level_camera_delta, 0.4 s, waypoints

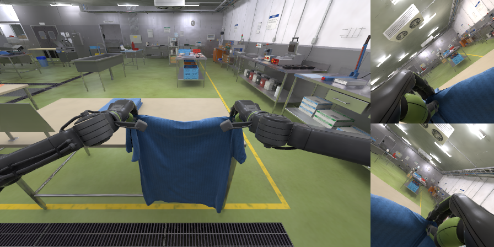R 191 272 477, 0 78 63, 0 -63 78, 0, tips 16 46 121, 23 59 126, 4 58 125, -13 52 122, -28 54 110. L -199 271 479, 0 78 63, 0 63 -78, 0, tips 17 -46 121, 19 -62 126, 5 -57 125, -12 -53 122, -28 -56 109. Base. Head 0 31. Camera 1354, 0 52 85, 100 0 0

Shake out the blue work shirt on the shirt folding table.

R501513501499500500501t502523488i497481492m500493497r500500500l500500500 L500513501498500500500t502478489i500519492m500506497r500499500 B500500500
